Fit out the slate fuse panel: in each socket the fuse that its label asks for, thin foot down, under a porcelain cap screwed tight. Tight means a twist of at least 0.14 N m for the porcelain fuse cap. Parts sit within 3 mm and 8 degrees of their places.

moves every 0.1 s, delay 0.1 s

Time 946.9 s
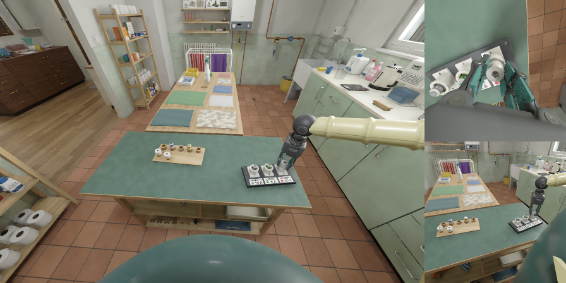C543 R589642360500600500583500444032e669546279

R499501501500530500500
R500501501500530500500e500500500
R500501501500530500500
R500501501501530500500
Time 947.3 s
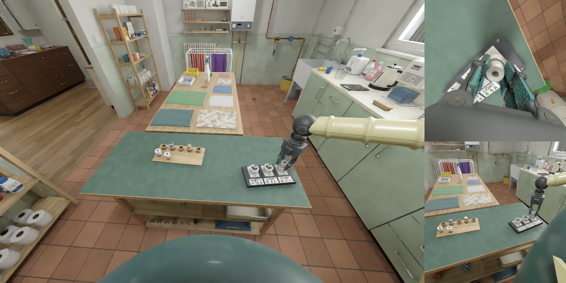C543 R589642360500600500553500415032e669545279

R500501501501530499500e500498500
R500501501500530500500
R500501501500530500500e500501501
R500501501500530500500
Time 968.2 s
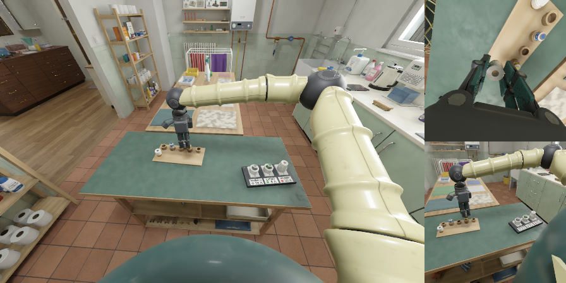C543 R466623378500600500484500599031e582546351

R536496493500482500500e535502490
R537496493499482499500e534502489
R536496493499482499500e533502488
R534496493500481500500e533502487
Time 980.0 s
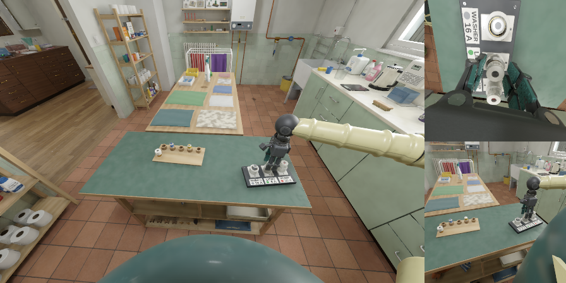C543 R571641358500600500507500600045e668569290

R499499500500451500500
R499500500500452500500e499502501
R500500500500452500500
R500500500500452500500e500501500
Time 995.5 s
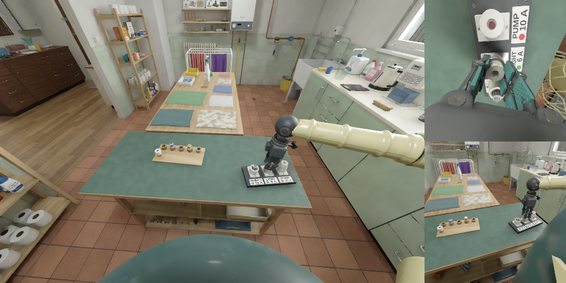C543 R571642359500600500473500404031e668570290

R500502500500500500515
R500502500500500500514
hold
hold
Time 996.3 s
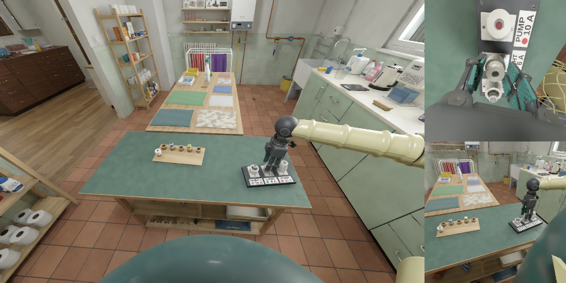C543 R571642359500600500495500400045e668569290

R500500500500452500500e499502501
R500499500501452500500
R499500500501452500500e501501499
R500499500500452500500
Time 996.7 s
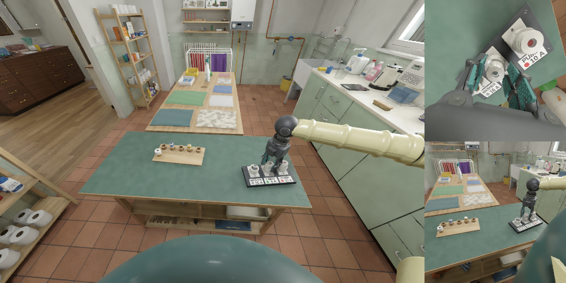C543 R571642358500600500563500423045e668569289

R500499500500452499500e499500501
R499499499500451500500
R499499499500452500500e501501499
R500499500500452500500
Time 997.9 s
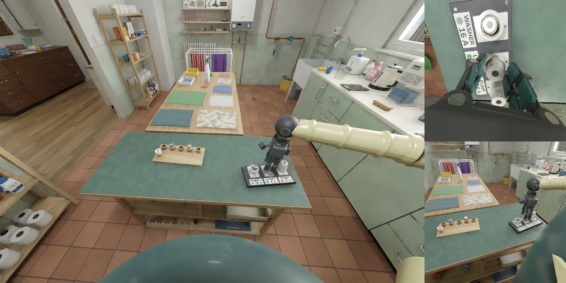C543 R571642358500600500522500598045e669570289

hold
hold
hold
R500499500500501499480
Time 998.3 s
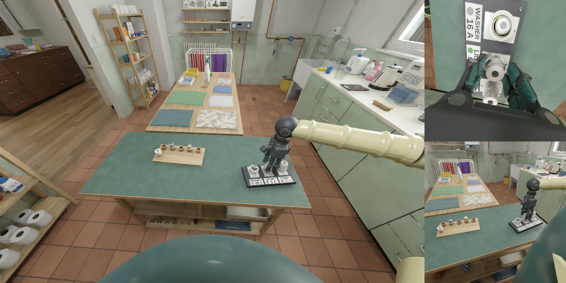C543 R571643358499600500506500600045e669570289

hold
R499500500500500500500
hold
hold
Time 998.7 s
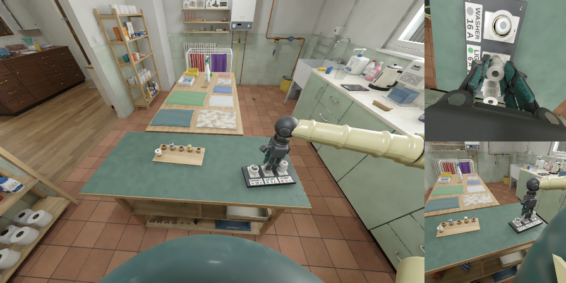C543 R571642358500600500506500600031e668570290

hold
R499500500500511500490
R499500500500523500500
R499500500500526500500e499502501
R499500500500526500500
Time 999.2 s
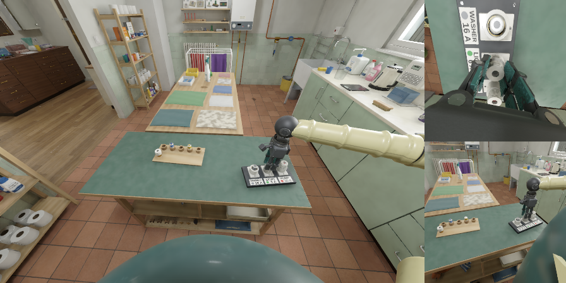C543 R571642358500600500524500597031e668569290

R499499500500527500500
R499499500500526500500
R500500500500526500500e502502498
R500500500500526500500
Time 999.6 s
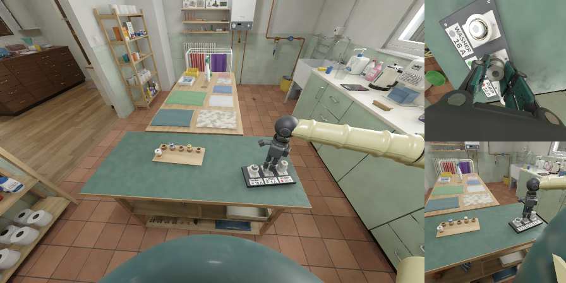C543 R571642358500600500560500580031e668569290

R499500500500526500500
R499500500500527500500e499501501
R499500500500527500500
R499500500500526500500
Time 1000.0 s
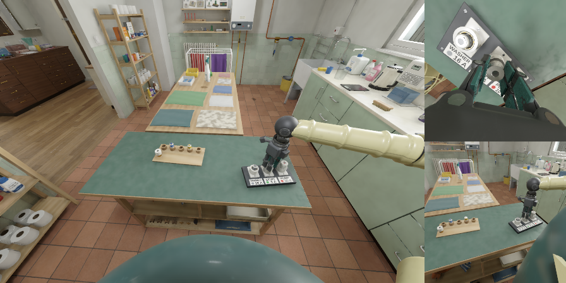C543 R571642358500600500587500550031e668570290

R499500500500526500500e499501501
R499500500500526500500
R499500500500526500500
R499500500500526500500e499500501
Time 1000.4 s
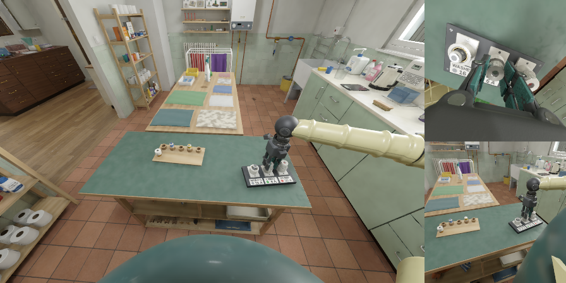C543 R571642358500600500599500511031e668569290

R499500500500526500500
R500500500500526500500e500502500
R500500500500526500500
R500500500500526500500
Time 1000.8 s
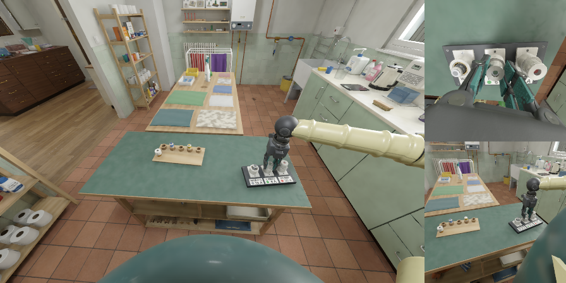C543 R571642358500600500596500471031e668570290

R500501500500527500500e501501499
R500501500500527500500
R500501500500527500500
R500501500500525500500e501502499
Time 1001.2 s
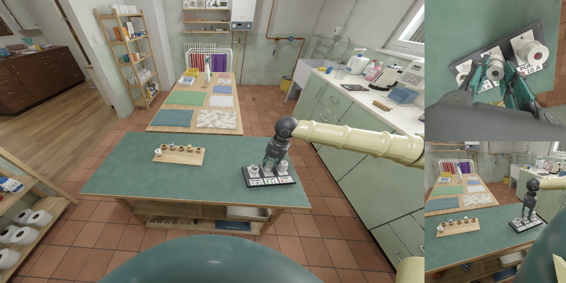C543 R571643358500600500577500436031e668570290

R500501499500516500500
hold
hold
R500500500500505500500
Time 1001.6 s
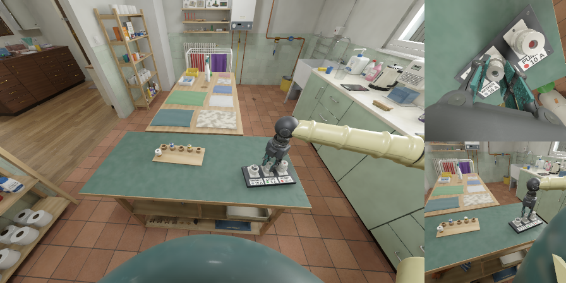C543 R571643358500600500559500420031e669570289

R499500500500509500500
R499500499500510500500
R499500499500511500500
R499500500500511500500
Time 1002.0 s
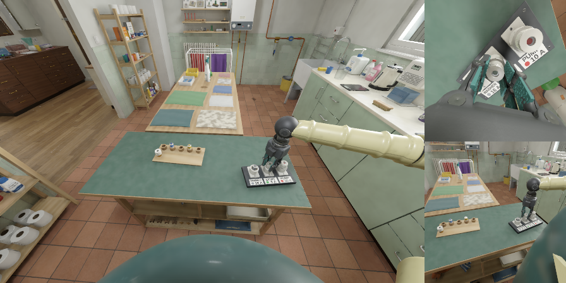C543 R570643358500600500552500414031e668570290

R499500500500510500500
R499500500500507500500
hold
hold
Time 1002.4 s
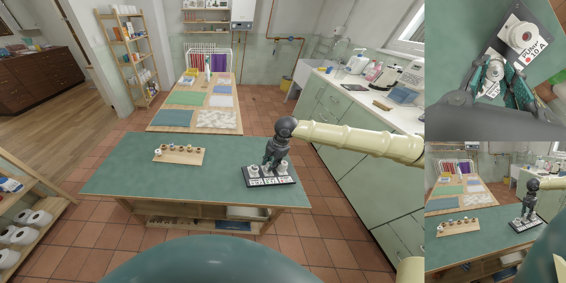C543 R570643358500600500541500409031e668570290

R499500500500502500521
hold
hold
hold
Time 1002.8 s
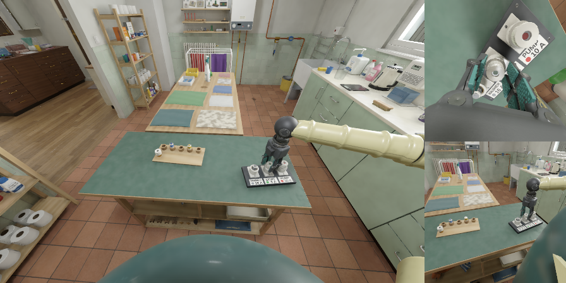C543 R570643358500600500540500409051e668570290

hold
hold
R500490500
R500479500e500495498
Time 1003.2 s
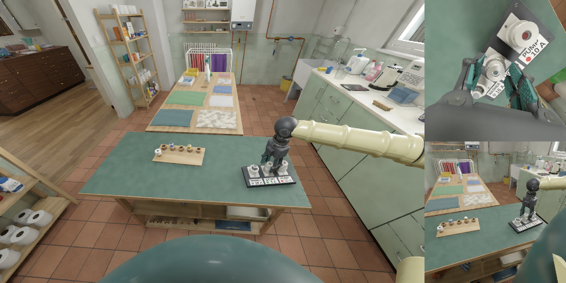C543 R570642358500600500540500408052e668570290

R498471500e501493498
R495469501500499500500e498491502
R483474506499495500500
R469482509499491500500
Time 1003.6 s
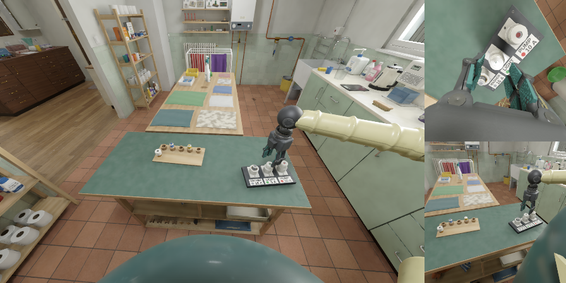C543 R569630359500600501541501409052e668566290

R458486512500489499500e476488537
R453489511500489499500e471491541
R452491511500488500500e469492540
R452494510500487501500e469493537
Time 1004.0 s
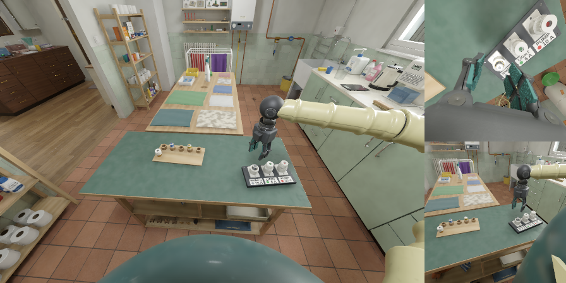C543 R550624364501600500556500417052e658561305

R452497509500488501500e465494537
R451498509500488500500e465496536
R450498508501487500500e461496535
R450498508501488501500e461496532
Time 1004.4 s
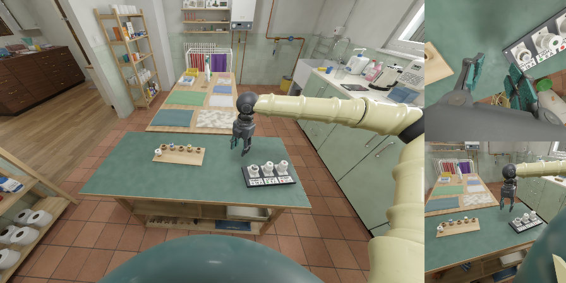C543 R529623368501600499571499429052e642558322

R451497508500488501500e461497530
R452498509500487500500e459498529
R451499510501487500500e458498527
R450501511501488501500e458501525
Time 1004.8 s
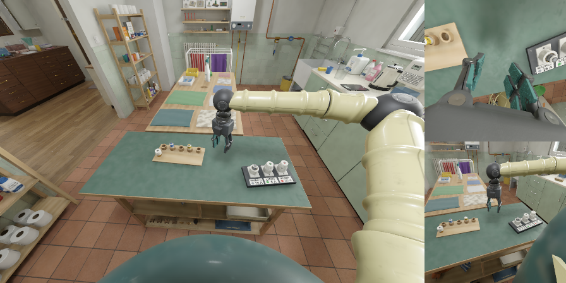C543 R507622372501600500583499444052e624556336

R451502511500488501500e458503523
R452503511500488500500e455503522
R453503510501487500500e457503519
R454502509501487501500e458503516
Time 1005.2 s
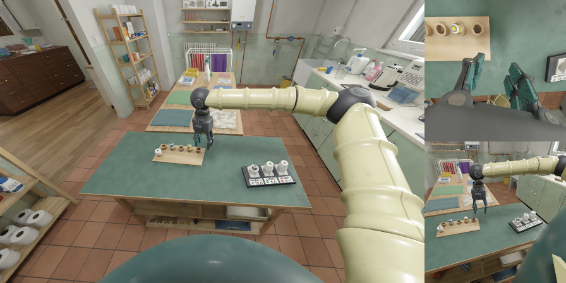C543 R486623377501600499592499461052e604557347

R454502509500488501500e458502514
R453503509500488500500e456503513
R452504509501488500500e454506512
R452505508501488501500e455507510
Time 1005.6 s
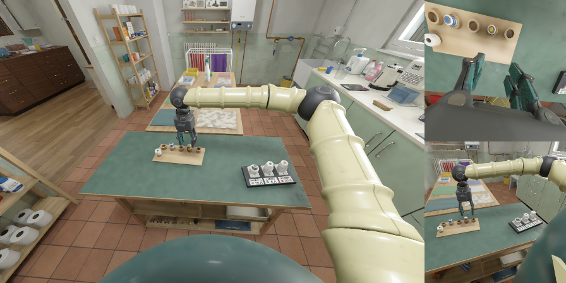C543 R465624381501600499598499479052e584558353

R453506508501487501500e454507508
R454506509501488501500e455507506
R454507510501488501500e455507504
R455509510501488500500e455508502
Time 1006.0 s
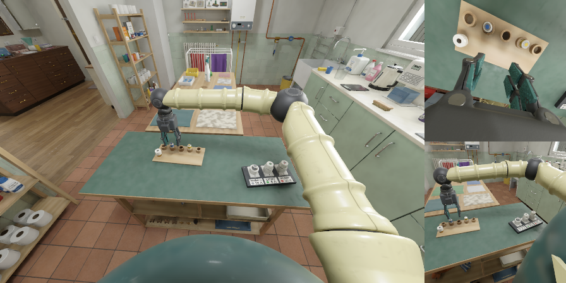C543 R444627385500600499600500498052e563562357

R458514509501489500500e456512501
R462516508501490501500e460513500
R468519507501492501500e469513498
R476521505501494501500e476512498
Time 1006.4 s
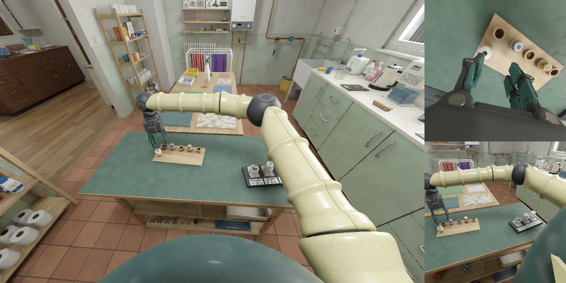C543 R426633388500600499599500515052e544566358

R485522503e485512499
R493520502501499500500e492513500
R498513500e498507500
hold
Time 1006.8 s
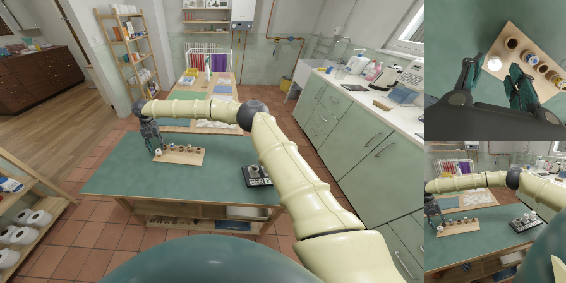C543 R420642390501600500598499519052e535572357

hold
hold
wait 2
R501500500
hold
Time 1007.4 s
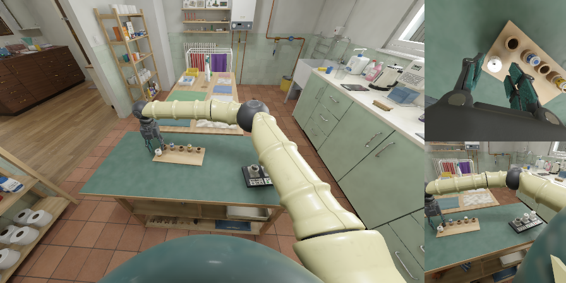C543 R420642390500600500598500519052e535572357

hold
hold
R500505500
R499510501
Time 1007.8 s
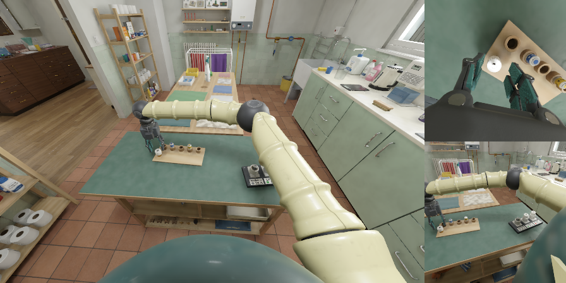C543 R420642390500600500598500519052e535572357

R498514500
R498515500e498511500
R499514499
R499513499
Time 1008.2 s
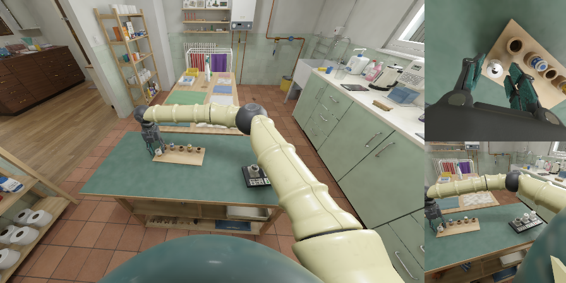C543 R420648390500600500598500519052e534575357

hold
R500502499
hold
R500500500
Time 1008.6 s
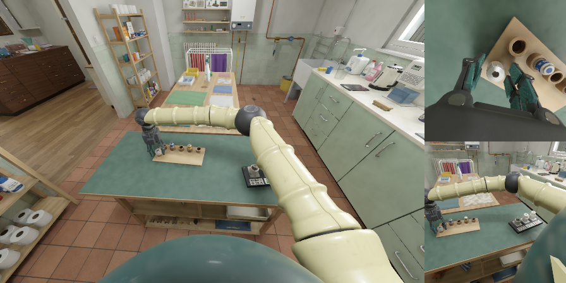C543 R420651390500600500598500519052e534577357

R500500500500500500476
hold
R500499500
hold
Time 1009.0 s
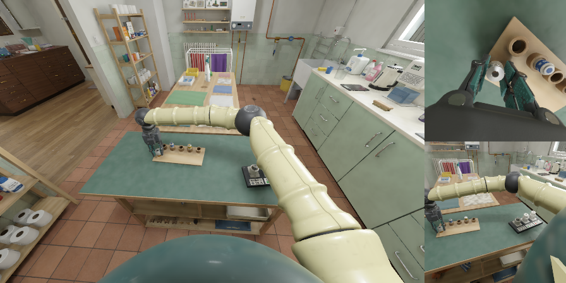C543 R420651390500600500598500519032e534577357

hold
R500500500500500500495
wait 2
R500490499
R500479498e503491500
R501472498e504488500
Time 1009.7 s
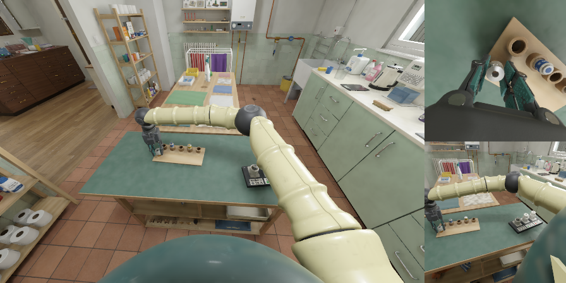C543 R419650389500600500598500519031e534576357

R503470499500499500500e504484500
R509468498500493500500e510483501
R516470494499487500500e519484501
R520476494499484500500e522487501
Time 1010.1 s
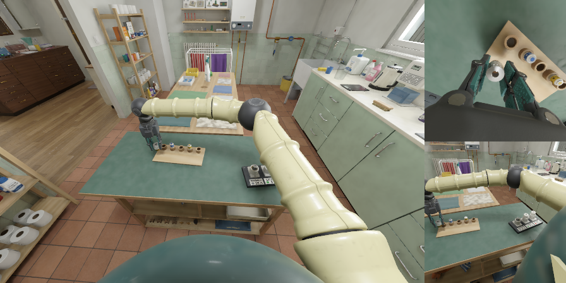C543 R422637389500600501597500524031e538570357

R522483495500483500500e524491501
R522488495500482500500e524493501
R523491494499482499500e522497501
R524491495499482499500e524497500
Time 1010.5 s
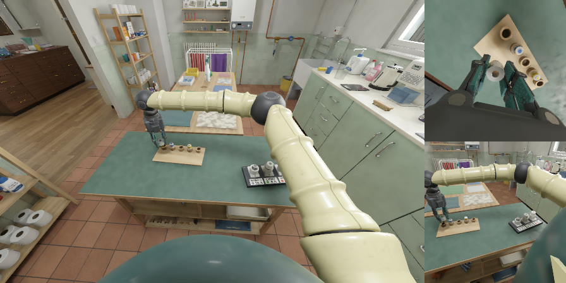C543 R431628386499600501588500548031e548565358

R523493495500482500500e523497500
R523493495500482500500e525497499
R524494495500482500500e524498499
R523494495499482499500e522501499
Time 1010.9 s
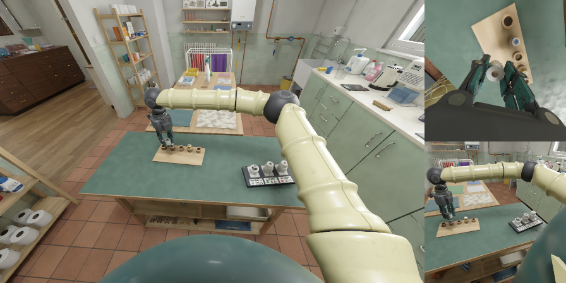C543 R441625384499600501571500570031e559563358

R522494495499483499500
R523496495500483500500
R523497494500482500500e523500497
R522497494500482499500e522503497
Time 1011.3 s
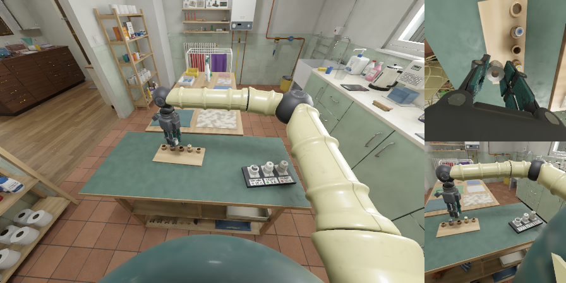C543 R452623382500600500549500587031e570563357

R522498494499482499500
R522497494499482500500
R524497495500482500500e525501495
R524497495500483500500e523502495
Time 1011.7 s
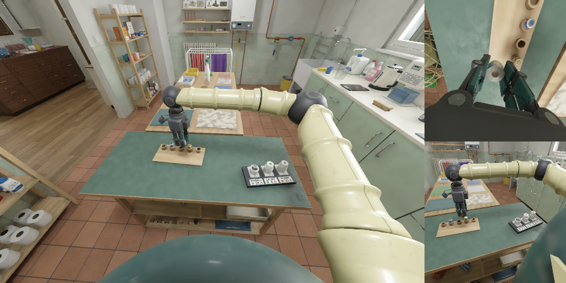C543 R462622379500600500523500597031e580563355

R523497494500483500500e524500494
R524497495500482499500e523502494
R525497495500482499500
R524497494499482500500
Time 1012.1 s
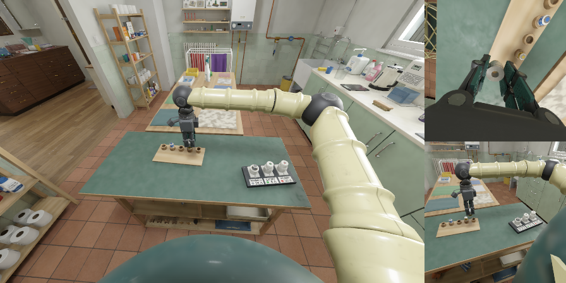C543 R473620377500600501495499600031e591564352

R523497494499482500500e521502493
R522498493500482499500e520503493
R522498494500483499500e521501492
R523497494500483500500e522502491
